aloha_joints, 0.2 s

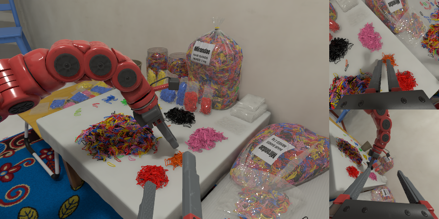R joints 57 -3 -2 29 92 -32 59, 507 -192 180, 77 63 7, 37 -53 76, 80. L joints -51 12 30 16 -128 27 -9, 694 -39 57, 39 -27 -88, -57 -82 0, 13. Torso joints 236. Camera 326 -356 440, 63 59 -51, 68 -73 -1
[-0.884, 0.216, 0.521, 0.272, -2.241, 0.478, -0.153, 0.16, 0.991, -0.054, -0.037, 0.513, 1.603, -0.561, 1.029, 1.00, 0.236]

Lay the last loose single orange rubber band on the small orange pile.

[-0.785, 0.247, 0.504, 0.250, -2.276, 0.480, -0.264, 0.19, 0.992, -0.054, -0.037, 0.513, 1.603, -0.561, 1.030, 1.00, 0.236]
